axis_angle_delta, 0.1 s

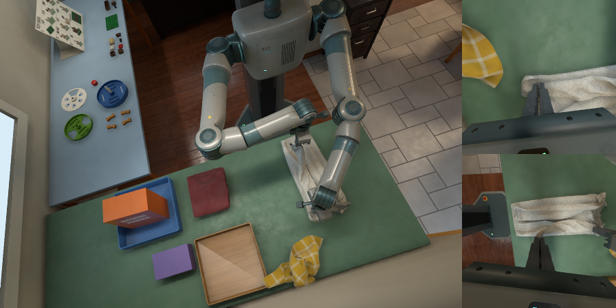R 486 -38 198, 1 0 -100, 98 -19 1, 2. L 757 -53 34, 0 0 -100, -100 -1 0, 6. Base. Camera 898 -292 1244, -40 -4 -91, 27 95 -16

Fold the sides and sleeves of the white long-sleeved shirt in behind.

right position: -1.3 -1.2 -1.3; rotation: 0.21 0.72 0.66 0.4; gripper: 0.0
left position: 0.0 0.0 0.0; gripper: 0.7
base: 0.0 0.0 0.0
